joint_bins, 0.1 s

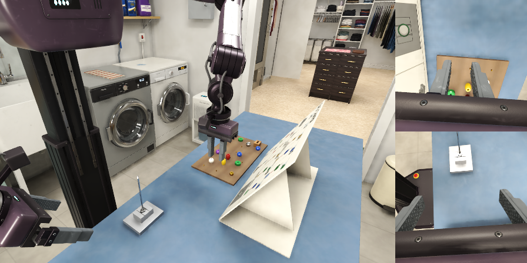R joints -13 51 -4 103 -76 1 4, 327 -224 161, 0 67 -74, 100 0 0, 110. L joints 82 39 -121 99 -55 -11 58, 413 187 123, 0 0 -100, -100 0 0, 28. Torso joints 915. Base. Camera 704 -319 510, -52 72 -47, 81 58 0

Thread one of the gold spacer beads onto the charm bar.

128 128 128 128 128 128 128 255 126 132 126 120 133 131 118 65 128 128 128 128
